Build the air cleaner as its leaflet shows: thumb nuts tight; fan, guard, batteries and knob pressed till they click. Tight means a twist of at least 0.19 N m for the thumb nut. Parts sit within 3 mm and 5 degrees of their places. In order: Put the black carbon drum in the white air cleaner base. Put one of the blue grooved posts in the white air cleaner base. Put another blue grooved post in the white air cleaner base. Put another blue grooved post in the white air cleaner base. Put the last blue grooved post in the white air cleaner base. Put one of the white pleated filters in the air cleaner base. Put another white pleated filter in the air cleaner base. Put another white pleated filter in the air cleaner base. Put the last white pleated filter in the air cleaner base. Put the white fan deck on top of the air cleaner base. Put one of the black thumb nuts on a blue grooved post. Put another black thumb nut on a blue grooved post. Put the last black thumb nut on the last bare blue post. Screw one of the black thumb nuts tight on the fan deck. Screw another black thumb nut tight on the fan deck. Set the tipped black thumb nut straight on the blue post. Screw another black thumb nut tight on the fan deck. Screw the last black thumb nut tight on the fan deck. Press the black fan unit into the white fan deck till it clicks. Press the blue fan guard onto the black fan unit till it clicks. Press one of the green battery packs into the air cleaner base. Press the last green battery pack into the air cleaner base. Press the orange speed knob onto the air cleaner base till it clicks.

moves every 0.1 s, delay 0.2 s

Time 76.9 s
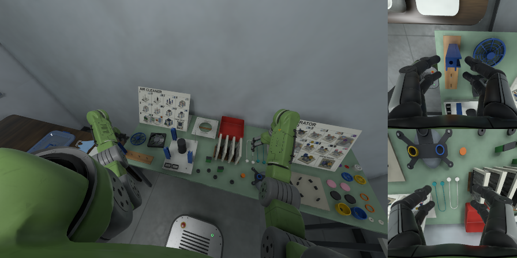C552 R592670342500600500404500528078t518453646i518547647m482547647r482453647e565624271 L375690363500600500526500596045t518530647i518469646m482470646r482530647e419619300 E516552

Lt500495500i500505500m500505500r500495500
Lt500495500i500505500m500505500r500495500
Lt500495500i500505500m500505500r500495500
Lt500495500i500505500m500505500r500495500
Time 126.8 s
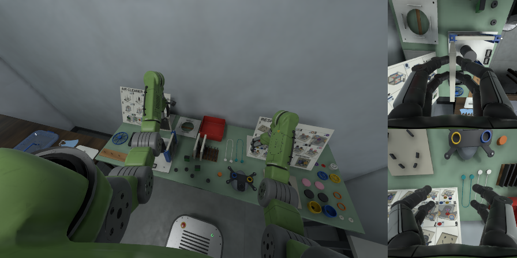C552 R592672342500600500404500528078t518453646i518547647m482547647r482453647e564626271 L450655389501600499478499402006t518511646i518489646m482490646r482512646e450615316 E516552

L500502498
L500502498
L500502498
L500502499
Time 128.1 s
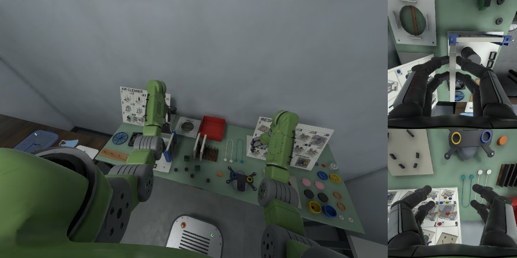C552 R592672342500600500404500528078t518453646i518547647m482547647r482453647e564626271 L450670389500600498478498402006t518511646i518489646m482490646r482512646e450623313 E516552

L500533498
L501524498
L500512498
hold
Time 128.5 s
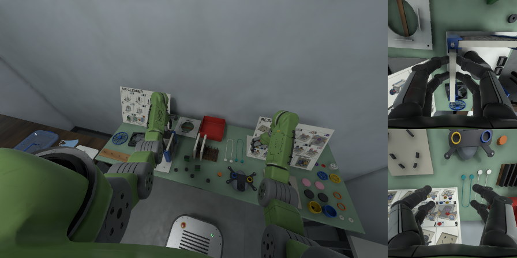C552 R592672342500600500404500528078t518453646i518547647m482547647r482453647e564627271 L450686389501600498478498402006t518511646i518489646m482490646r482512646e450626312 E516552

L500499498501500500500
hold
hold
L500498500
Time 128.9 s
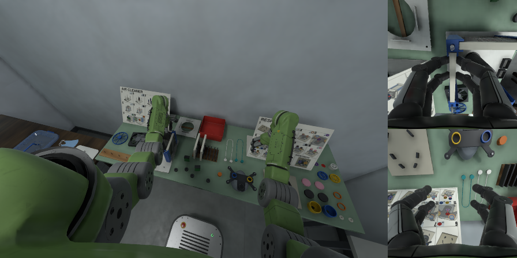C552 R592672342500600500404500528078t518453646i518547647m482547647r482453647e564626271 L450688388500600499478499402006t518511646i518489646m482490646r482512646e450627311 E516552

L500497500
L500497500500499500500
L500498500
hold
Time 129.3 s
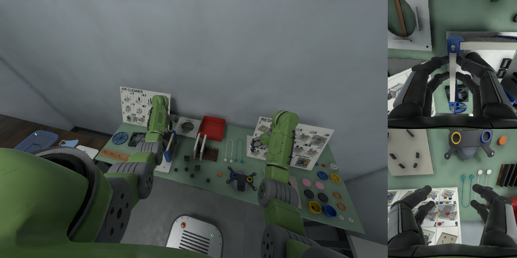C552 R592672342500600500404500528078t518453646i518547647m482547647r482453647e564626271 L450688389500600499479499402006t518511646i518489646m482490646r482512646e450626312 E516552

hold
L500500498
L500501498
hold
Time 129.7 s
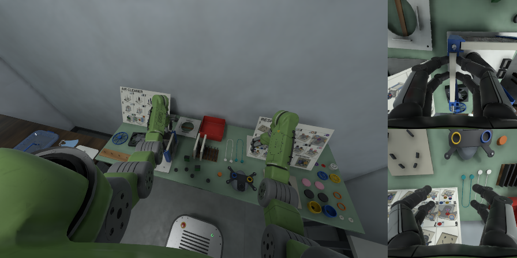C552 R592672342500600500404500528078t518453646i518547647m482547647r482453647e564626271 L450688389500600499479499402006t518511646i518489646m482490646r482512646e450626312 E516552

hold
Lt500485493i500523488m500523488r500477488
Lt500495498i500508497m500508497r500492497
Lt500501500i500499500m500499500r500501500
Lt500501500i500499500m500499500
Lt500501500i500499500m500499500r500501500
Lt500502500i500498500m500498500r500502500
Lt500506500i500494500m500493500r500505500
Lt500506500i500494500m500493500r500506500
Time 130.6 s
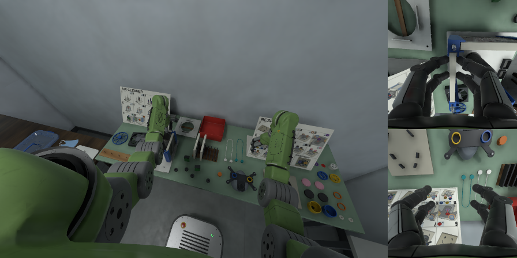C552 R592672342500600500404500528078t518453646i518547647m482547647r482453647e564626271 L450688389500600499479499402012t518514646i518486646m482487647r482515646e450626312 E516552

Lt500504500r500504500
hold
hold
hold
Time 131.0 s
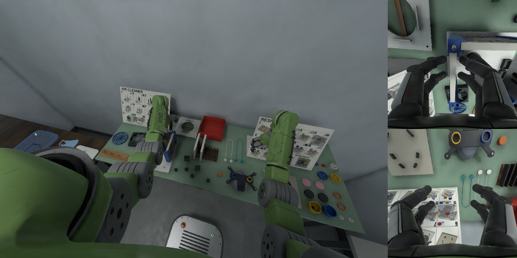C552 R592672342500600500404500528078t518453646i518547647m482547647r482453647e564626271 L450688389500600499479499402023t518520646i518480646m482480647r482520646e450626312 E516552

L501484498500501500500
L503470497500503500500
L513463491501512500500
L524468484500523500500
L533481480500530500500
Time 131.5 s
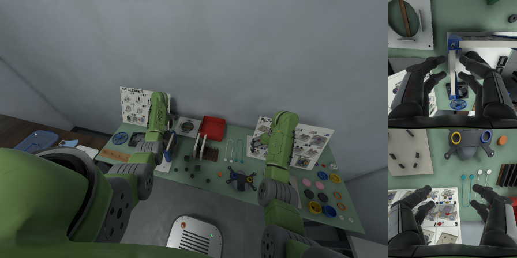C552 R592672342500600500404500528078t518453646i518547647m482547647r482453647e564626271 L452679388501600500472500404023t518520646i518480646m482480647r482520646e451626310 E516552

L537494478499534500500
L538503477499536500500
L537505478500536500500
L537507478500535500500
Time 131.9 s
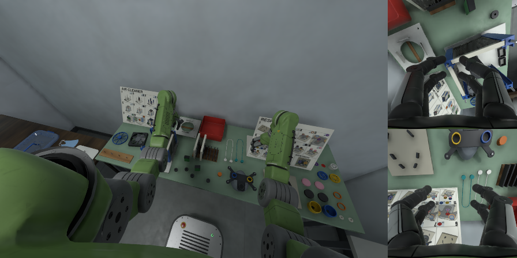C552 R592672342500600500404500528078t518453646i518547647m482547647r482453647e564626272 L466675380500600500432500427023t518520646i518480646m482480647r482520646e457629305 E516552

L537507477500535500500e513502485
L537506477499535500500
L536506477500535500500
L536506478500535499500
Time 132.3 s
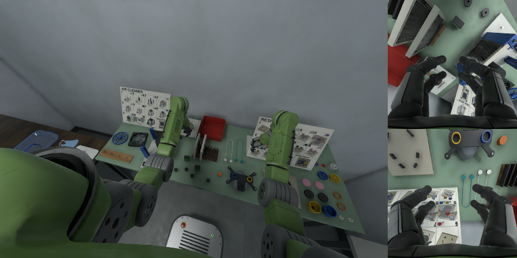C552 R592672342500600500404500528078t518453646i518547647m482547647r482453647e564627271 L483678370500600500403500475023t518520646i518480646m482480647r482520646e462632297 E516552

L534506480500533499500
L528505483500527500500
L520504487500520500500
L512502492500512500500
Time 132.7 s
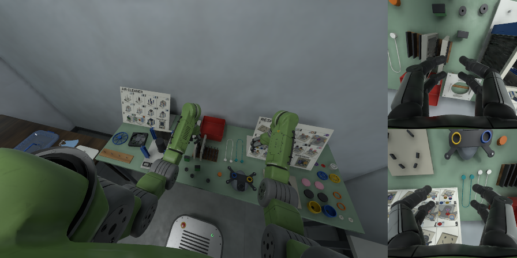C552 R592673342500600500404500528078t518453646i518547647m482547647r482453647e564627272 L495681363500600500401500515023t518520646i518480646m482480647r482520646e467633292 E516552

L505500495500506500500
hold
hold
L500500499
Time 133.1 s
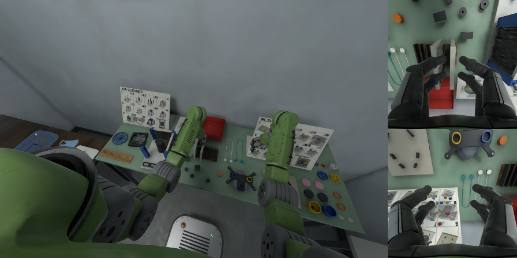C552 R592672342500600500404500528078t518453646i518547647m482547647r482453647e564627271 L499681361500600500404499526023t518520646i518480646m482480647r482520646e468633291 E516552

hold
hold
L499499499
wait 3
L498500500
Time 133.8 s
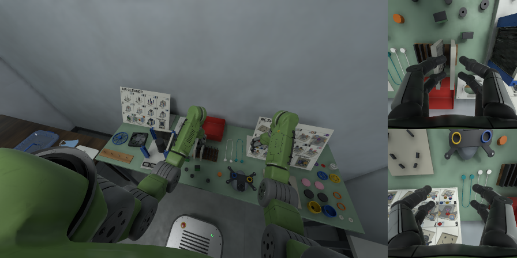C552 R592672342500600500404500528078t518453646i518547647m482547647r482453647e564627271 L499681361500600500403500526023t518520646i518480646m482480647r482520646e468633291 E516552

hold
hold
hold
L498508499
L497518498
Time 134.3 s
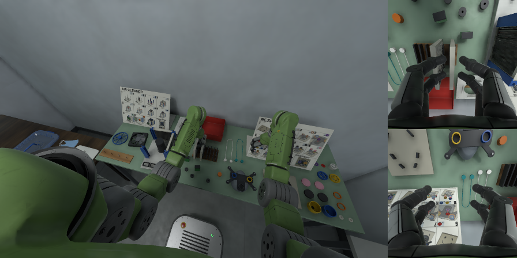C552 R592673342500600500404500528078t518453646i518547647m482547647r482453647e564627271 L499682361500600500403500526023t518520646i518480646m482480647r482520646e468633291 E516552

L498523498
L499521499500500499500
L499512499
L499504499
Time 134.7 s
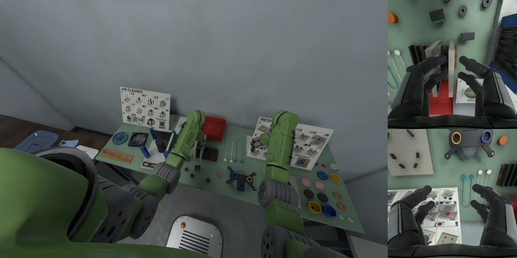C552 R592672342500600500404500528078t518453646i518547647m482547647r482453647e564627271 L498691361500600500404500526023t518520646i518480646m482480647r482520646e467636290 E516552

hold
hold
Lt500498500i500502500m500503500r500498500
Lt500496500i500505500m500505500r500496500
Lt500496500m500505500
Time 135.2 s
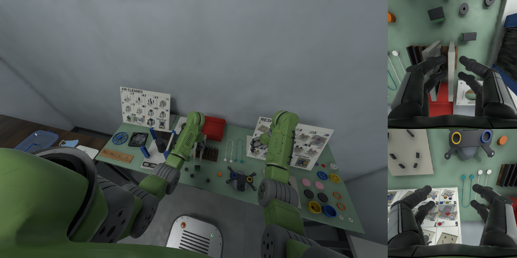C552 R592672342500600500404500528078t518453646i518547647m482547647r482453647e564627271 L498691361500600500403500526021t518519646i518481646m482481647r482519646e467636290 E516552

Lt500496500i500505500m500505500r500496500
Lt500496500i500505500m500505500r500496500
Lt500496500i500505500m500505500r500496500
Lt500496500i500505500m500506500r500496500
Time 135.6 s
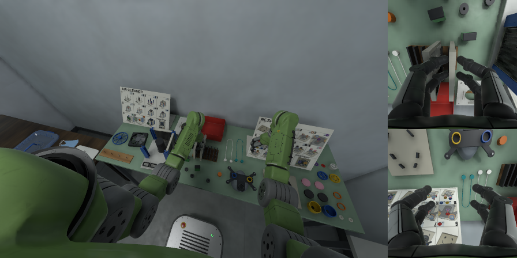C552 R592673342500600500404500528078t518453646i518547647m482547647r482453647e564627271 L498691361500600500403500526011t518514646i518486647m482487647r482515646e467636290 E516552

Lt500499500i500502499m500503499r500499500
Lt500491496i500513494m500514493r500488495
Lt500483491i500524487m500525486r500476488
Lt500478488i500531482m500531481r500469482
Lm500530482
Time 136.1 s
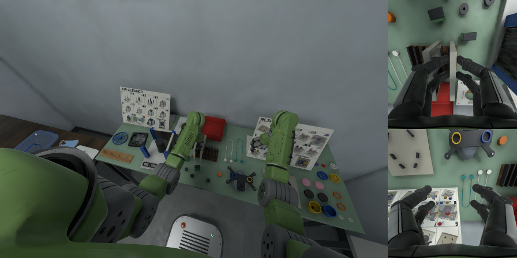C552 R592673342500600500404500528078t518453646i518547647m482547647r482453647e564627272 L498691361500600500404500526008t518513646i518489646m482489646r482513646e467636290 E516552

hold
L499497499r500471484
L499494499
L499486499
L500479499
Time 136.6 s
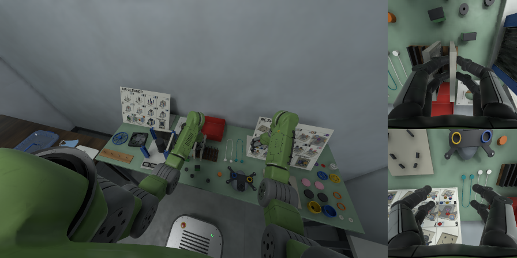C552 R592672342500600500404500528078t518453646i518547647m482547647r482453647e564627271 L498690361500600500404500526006t518512646i518489646m482490646r482512646e467636290 E516552

L500475499
L500476499
L499484499
hold
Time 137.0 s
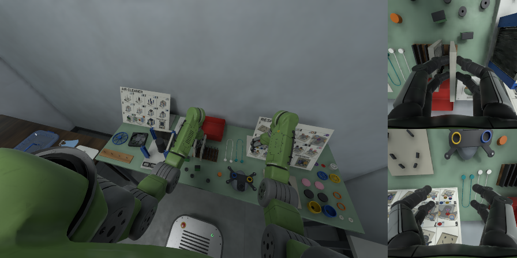C552 R592672342500600500404500528078t518453646i518547647m482547647r482453647e564627271 L498680361501600501403500526006t518512646i518489646m482490646r482512646e467634291 E516552

hold
hold
L500484499
L500468499
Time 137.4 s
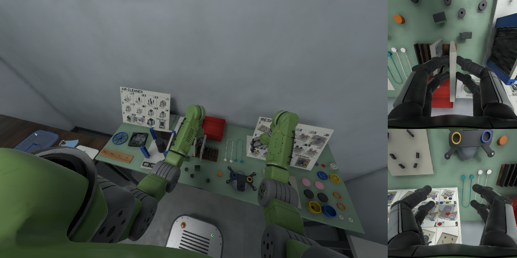C552 R592673342500600500404500528078t518453646i518547647m482547647r482453647e564627271 L498680361500600500403500526006t518512646i518489646m482490646r482512646e467633291 E516552

L499454499
L496448499e502466507
L487446500e497456504
L474451500e491454500
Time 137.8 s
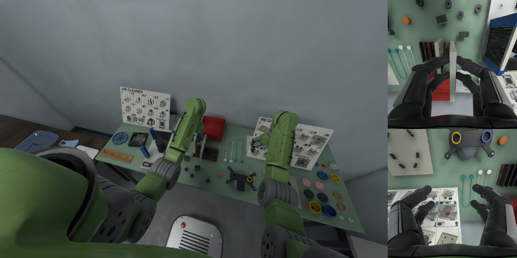C552 R592673342500600500404500528078t518453646i518547647m482547647r482453647e564627271 L497664361500600501404500526006t518512646i518489646m482490646r482512646e468625293 E516552

L460463501499499501500e485461497
L450475502e481471496
L444485503e480482496
L442490503500499501500e480489498
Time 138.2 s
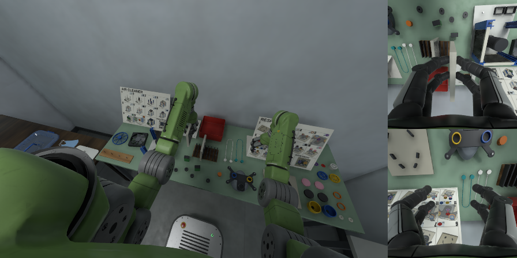C552 R592672342500600500404500528078t518453646i518547647m482547647r482453647e564627272 L481647362500600500403500525006t518512646i518489646m482490646r482512646e462610291 E516552

L442491503e481491499
L443491503500499501500
L443491502500499501500
L443491502500498501500
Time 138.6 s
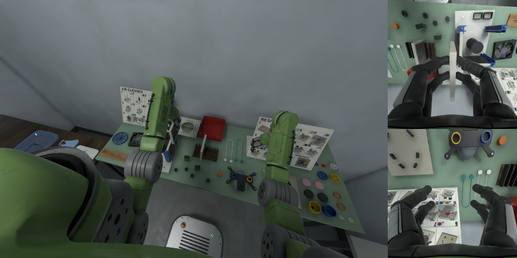C552 R592672342500600500404500528078t518453646i518547647m482547647r482453647e564627272 L457644364500600500403500524006t518512646i518489646m482490646r482512646e454606290 E516552

L443491502e481487505
L443491503500499501500
L444494503
L446501502500499502500
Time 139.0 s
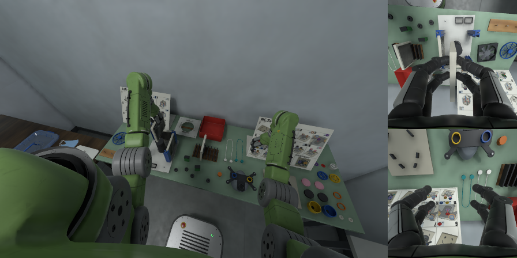C552 R592672342500600500404500528078t518453646i518547647m482547647r482453647e564627272 L436641365500600500403500523006t518512646i518489646m482490646r482512646e446601292 E516552

L457516501
L470529501501499501500
L485531500
L495523499
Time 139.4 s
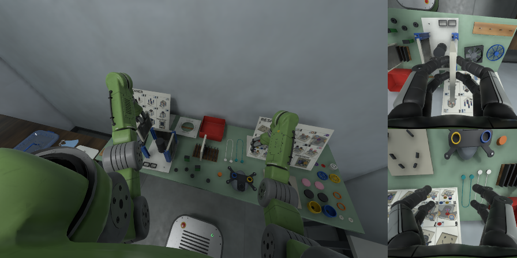C552 R592672342500600500404500528078t518453646i518547647m482547647r482453647e565627271 L417649367499600500402499521006t518512646i518489646m482490646r482512646e439604295 E516552

L501513498
L501507498
hold
hold
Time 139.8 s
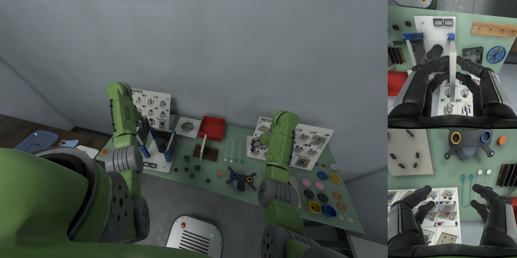C552 R592672342500600500404500528078t518453646i518547647m482547647r482453647e564627271 L417654367499600500402499521006t518512646i518489646m482490646r482512646e439608294 E516552

hold
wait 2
L502499498
hold
hold
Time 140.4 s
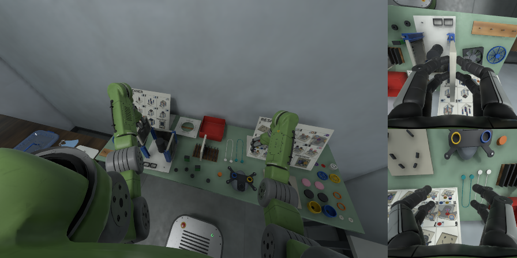C552 R592672342500600500404500528078t518453646i518547647m482547647r482453647e564627271 L417654367499600501402498521006t518512646i518489646m482490646r482512646e439609294 E516552

hold
L501501499
L501504498
L501504498
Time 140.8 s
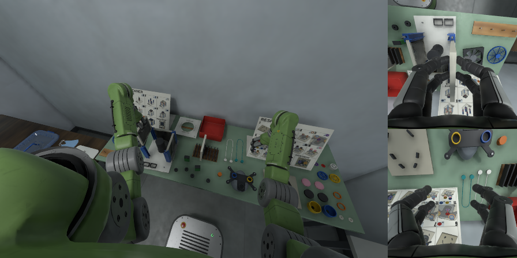C552 R592672342500600500404500528078t518453646i518547647m482547647r482453647e564627272 L417654367498600501402498521006t518512646i518489646m482490646r482512646e439609294 E516552

L500503498
L500503498
L500503498
L500504498
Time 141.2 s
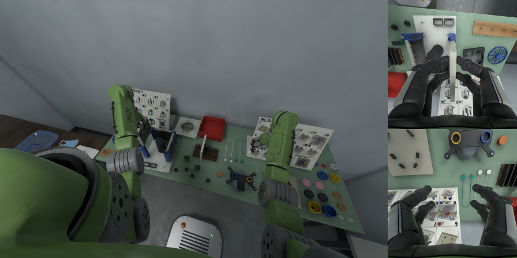C552 R592672342500600500404500528078t518453646i518547647m482547647r482453647e564627272 L417656367498600501402498521006t518512646i518489646m482490646r482512646e439610293 E516552

L500505498
hold
Li500529483m500529483r500470483
hold
hold
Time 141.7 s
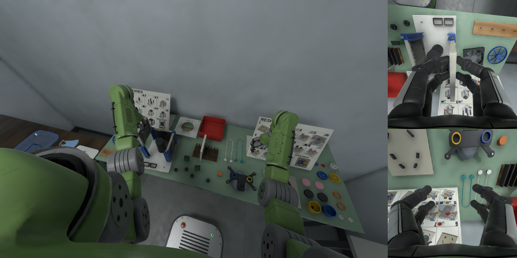C552 R592673342500600500404500528078t518453646i518547647m482547647r482453647e564627272 L417656367498600501402498521006t518511646i518489646m482490646r482512645e439610294 E516552

L500501498
L500498498
L500495498
L500492498
L500493498
hold
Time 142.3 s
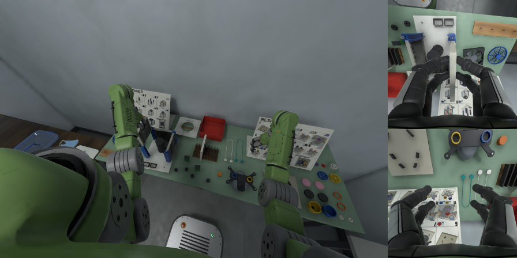C552 R592672342500600500404500528078t518453646i518547647m482547647r482453647e565627271 L417655366499600500402498521006t518512646i518489646m482490646r482512646e439609293 E516552

hold
hold
hold
L500500500
L499500500500501500500
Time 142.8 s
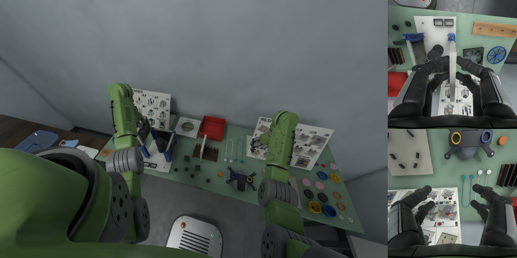C552 R592672342500600500404500528078t518453646i518547647m482547647r482453647e564627272 L417654366499600501402498521006t518512646i518489646m482490646r482512646e439609294 E516552

L499500499
hold
hold
hold
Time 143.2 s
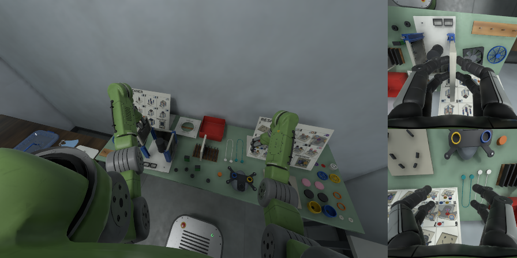C552 R592672342500600500404500528078t518453646i518547647m482547647r482453647e564627271 L417654367499600500402499522006t518512646i518489646m482490646r482512646e439609294 E516552

hold
L500501499
L500504499
L500504499
L500503498
L500502498
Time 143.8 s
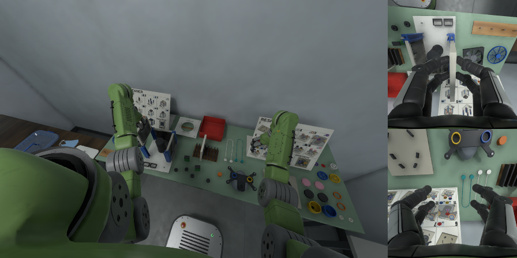C552 R592672342500600500404500528078t518453646i518547647m482547647r482453647e564627272 L417656367499600500402499522006t518512646i518489646m482490646r482512646e439610294 E516552

L501503498
L501503499
L500502499
hold
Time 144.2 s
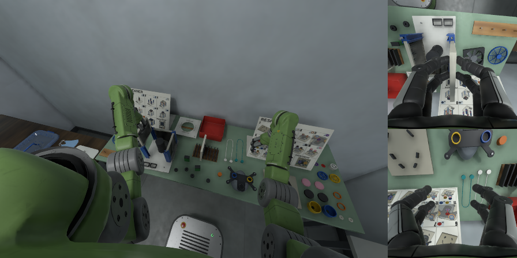C552 R592672342500600500404500528078t518453646i518547647m482547647r482453647e564627272 L417657367499600500402499522006t518512646i518489646m482490646r482512646e439611294 E516552

hold
hold
L501514498
L501530498
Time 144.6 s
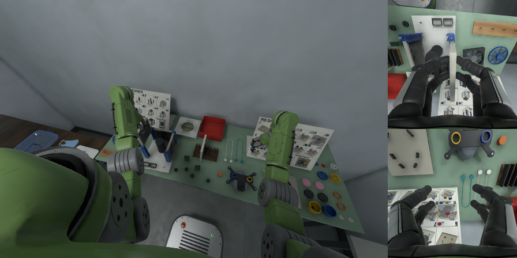C552 R592672342500600500404500528078t518453646i518547647m482547647r482453647e564627271 L417658367499600500402498522006t518512646i518489646m482490646r482512646e439611294 E516552

L501542498
L501544499501500500500
L501545499e501518497
L501541499
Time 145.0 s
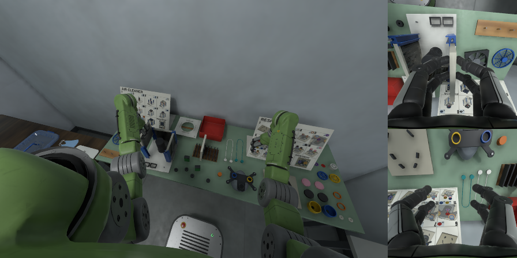C552 R592672342500600500404500528078t518453646i518547647m482547647r482453647e564627272 L417673367499600500402499522006t518512646i518489646m482490646r482512646e439619293 E516552

L501533498
L501523498
L501512499
L500504499
